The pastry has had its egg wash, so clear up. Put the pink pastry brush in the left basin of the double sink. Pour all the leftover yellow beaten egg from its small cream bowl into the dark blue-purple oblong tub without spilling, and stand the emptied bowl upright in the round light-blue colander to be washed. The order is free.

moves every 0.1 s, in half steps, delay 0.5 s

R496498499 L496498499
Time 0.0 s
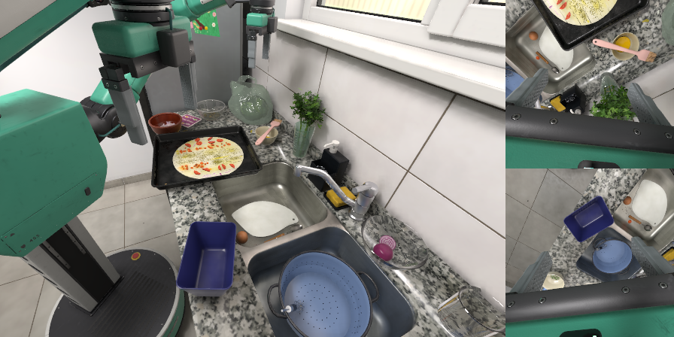C539 R464540325500600500537500593110e412526259 L501546440500600500537500593110e421522477

hold
L495498505500498500500
L495500512500492498500
L491502523500488498500
L489506531500484498500
L487508540500480498500e483510516
L485514547500476500500e478512520
L482516554498472500500e477518524
L479522559498468500500e476528530
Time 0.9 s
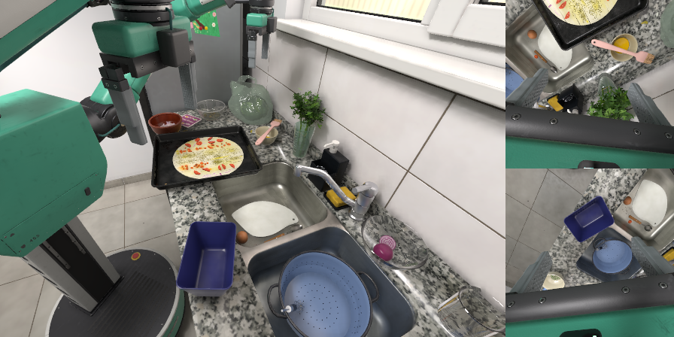C539 R464539325500600500537500593110e413525259 L501547442500600500534500594110e421523478

L480528560498466499500e475534533
L478536561498464500500e475538533
L478542561496462501500e475542533
L479550557497462503500
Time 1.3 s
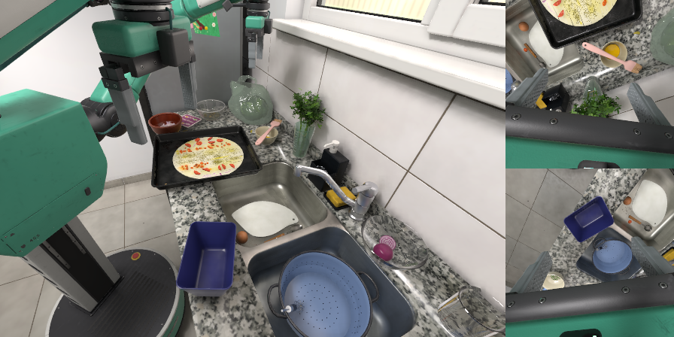C539 R464539325500600500537500593110e413525259 L499550451501600499519501598110e417525483

L480556552497460503500
L482562545495460505500
L486566536495460505500e490560527
L488570528495462505500e498564525
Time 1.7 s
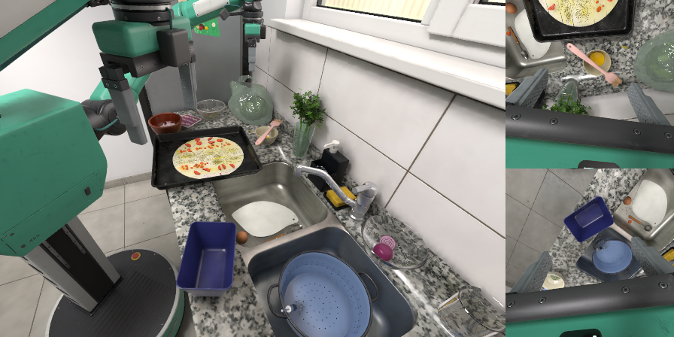C539 R464539325500600500537500593110e413525259 L495557464501600497493503600110e411533490

L492572516496464507500e505568521
L498572507498466507500e510566516
L503570495498468507500e517566512
L506568484498470507500e523566509
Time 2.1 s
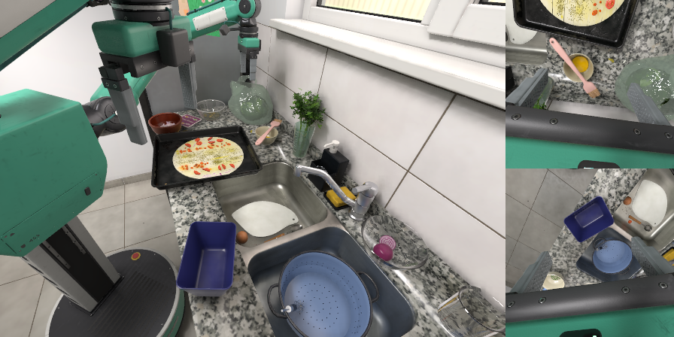C539 R464539325500600500537500593110e413526259 L492569474500600493465506593110e406544497

L510562475499472506500e530560503
L513558468501474506500e534554498
L517550459503478505500e540550495
L518542455503480503500e542550494
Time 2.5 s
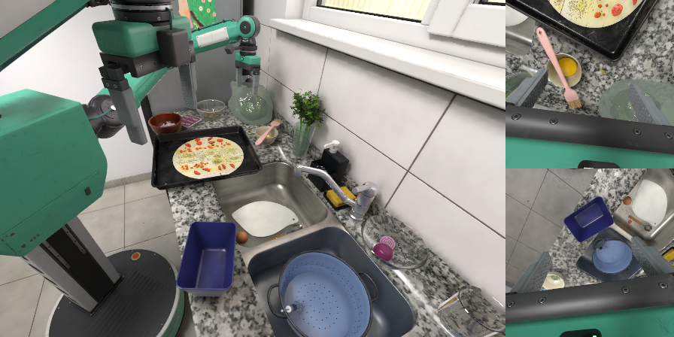C539 R464540325500600500537500593110e413526259 L491585478498599490442507581110e405557501

L519534452504480501500e541540490
L519528450504482501500e540530488
L519524450506484501500e542524488
L519516452506486499500
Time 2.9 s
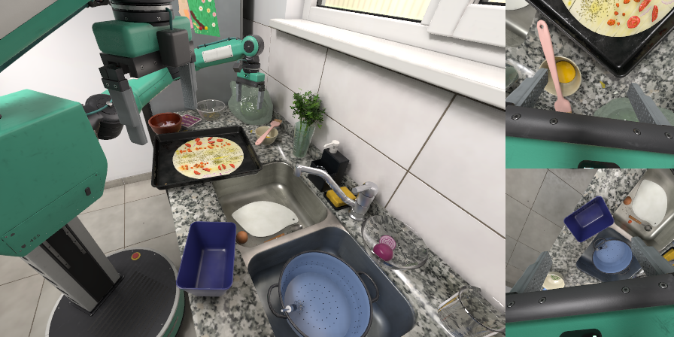C539 R464540325500600500537500593110e412526259 L494598472495599489426504568110e410569503

L518512455505488497500
L514508457505488497500
Re503504503 L513502462507490496500e533508484
L510500467505492497500e529502485
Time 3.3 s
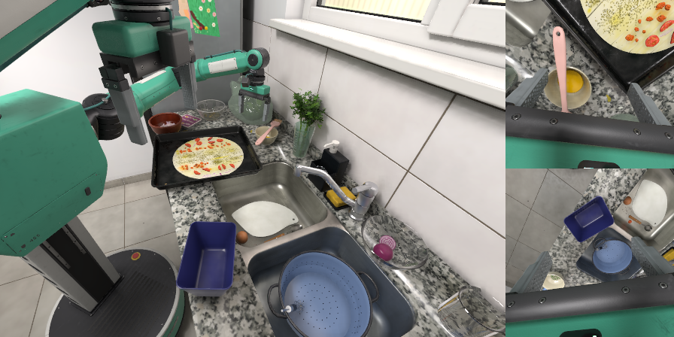C539 R464539325500600500537500593110e412526259 L499606462495600491418501557110e418577501

L511496469505492497500e526500488
L508498473505494497500e522500489
L504498481503496497500e517500492
L501496487501496498500e513500493
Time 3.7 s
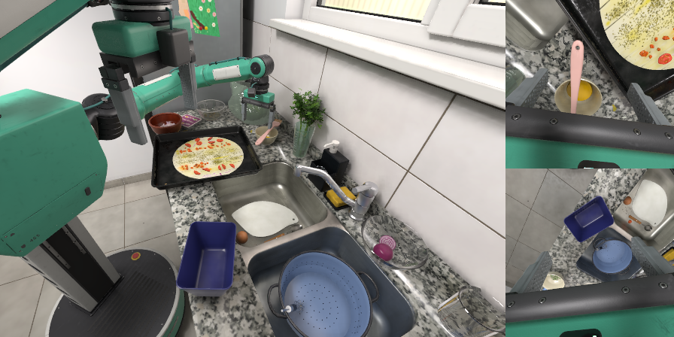C539 R464539325500600500537500593110e412525259 L503609453497600496413500549110e425581498

L499496494e507500496
Le505500497
L498498499
hold
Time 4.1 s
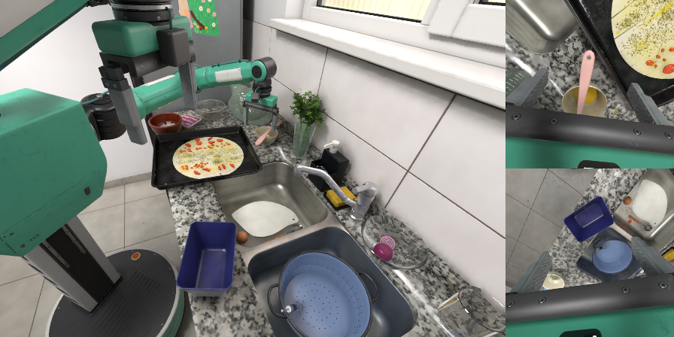C539 R464539325500600500537500593110e413525259 L505609448500600499411500545110e430581495

hold
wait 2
L495496497
L493494498
hold
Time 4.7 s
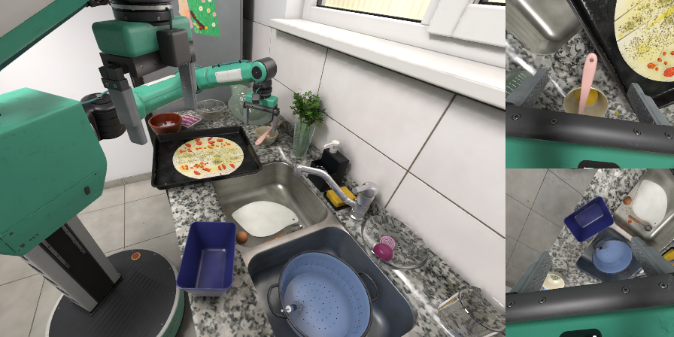C539 R464539325500600500537500593110e413525259 L506609447500600500410500544110e431581495

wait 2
L501510506500500500460
L504526516502500500460
L510546524502500500460
L512558526500502500470
L509560519
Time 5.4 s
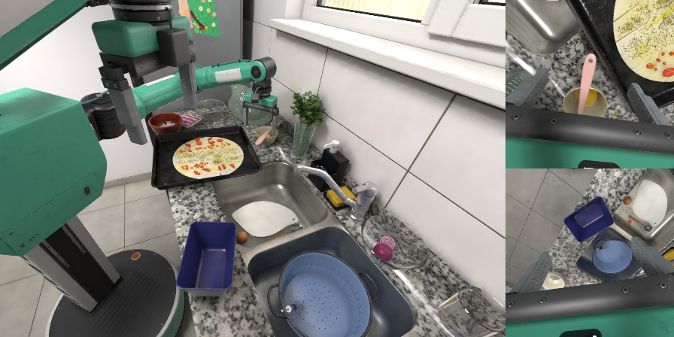C539 R464539325500600500537500593110e413525259 L505608446500600500410500544110e430581495

L502554508
L497542503
L496530501
L496516499
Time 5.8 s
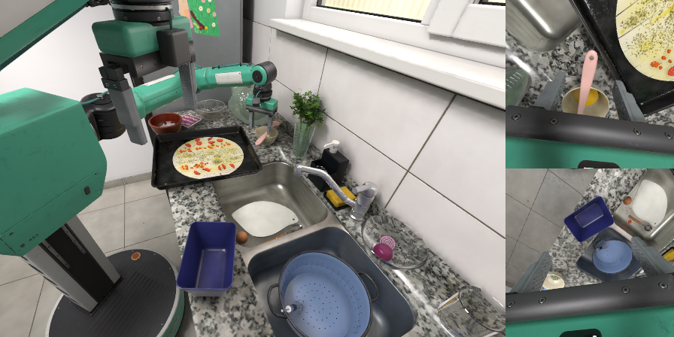C539 R464539325500600500537500593110e413525259 L507614449500600500410500544058e429581496

hold
hold
hold
L498496499500500500460
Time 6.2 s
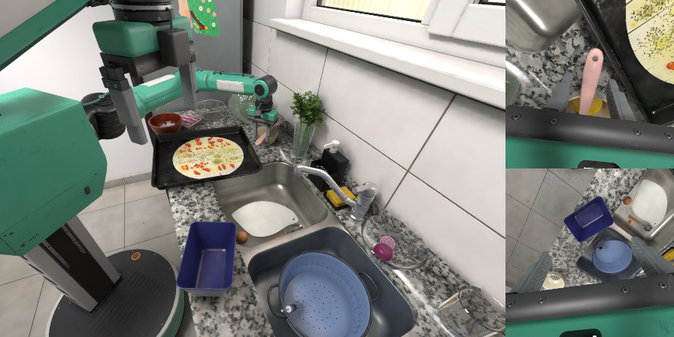C539 R464539325500600500537500593110e413525259 L508626452500600500410500544046e427581497

L498496499500500500460
L498498499500500500460
hold
L498498499500500500460
L498496499500500500477
hold
